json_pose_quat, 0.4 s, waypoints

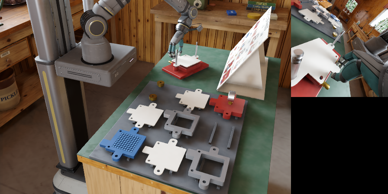R 368 229 50, 8 -7 -99, -44 -90 2, 23, tips 13 21 105, 18 56 106, 4 57 106. Base. Camera 720 -1025 657, -32 77 -55, 93 38 -1
{"arm": {"position": [0.368, 0.229, 0.050], "rotation": [0.023, 0.972, -0.227, 0.048], "gripper": 0.023, "thumb": [0.013, 0.021, 0.105], "index": [0.018, 0.056, 0.106], "middle": [0.004, 0.057, 0.106]}, "base": [0.000, 0.000, 0.000]}

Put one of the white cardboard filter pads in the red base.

{"arm": {"position": [0.367, 0.230, 0.045], "rotation": [0.022, 0.972, -0.227, 0.048], "gripper": 0.008, "thumb": [0.014, 0.036, 0.100], "index": [0.017, 0.047, 0.103], "middle": [0.004, 0.052, 0.104]}}
